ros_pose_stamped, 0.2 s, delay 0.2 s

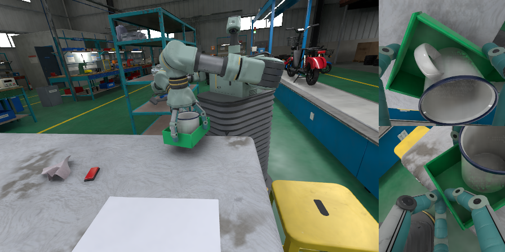R 462 212 922, -13 74 -66, 77 -34 -54, 1, tips 0 -7 147, 9 6 147, -6 2 146. L 554 274 925, -7 -4 -100, 1 -100 4, 122, tips 0 71 147, 59 -34 147, -59 -35 147. Camera 848 782 1169, -49 -79 -37, -83 55 -8
right_pose: {position: {x: 0.4619, y: 0.2116, z: 0.9220}, orientation: {x: -0.810, y: -0.414, z: -0.120, w: 0.397}}
right_gripper: {position: 0.0009}
right_thumb: {thumb_x: 0.0000, thumb_y: -0.0075, thumb_z: 0.1466}
right_index: {index_x: 0.0095, index_y: 0.0061, index_z: 0.1473}
right_middle: {middle_x: -0.0064, middle_y: 0.0015, middle_z: 0.1456}
left_pose: {position: {x: 0.5537, y: 0.2743, z: 0.9245}, orientation: {x: 0.999, y: 0.004, z: -0.034, w: 0.020}}
left_gripper: {position: 0.1225}
left_thumb: {thumb_x: 0.0000, thumb_y: 0.0707, thumb_z: 0.1473}
left_index: {index_x: 0.0593, index_y: -0.0343, index_z: 0.1469}
left_middle: {middle_x: -0.0589, middle_y: -0.0349, middle_z: 0.1473}

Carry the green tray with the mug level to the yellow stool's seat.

right_pose: {position: {x: 0.4574, y: 0.2131, z: 0.9249}, orientation: {x: -0.810, y: -0.413, z: -0.121, w: 0.399}}
right_gripper: {position: 0.0042}
right_thumb: {thumb_x: 0.0000, thumb_y: 0.0066, thumb_z: 0.1383}
right_index: {index_x: -0.0106, index_y: -0.0059, index_z: 0.1335}
right_middle: {middle_x: 0.0104, middle_y: -0.0064, middle_z: 0.1347}
left_pose: {position: {x: 0.5476, y: 0.2767, z: 0.9275}, orientation: {x: 0.999, y: 0.005, z: -0.035, w: 0.021}}
left_gripper: {position: 0.1080}
left_thumb: {thumb_x: 0.0000, thumb_y: 0.0558, thumb_z: 0.1489}
left_index: {index_x: 0.0380, index_y: -0.0221, index_z: 0.1485}
left_middle: {middle_x: -0.0399, middle_y: -0.0221, middle_z: 0.1491}
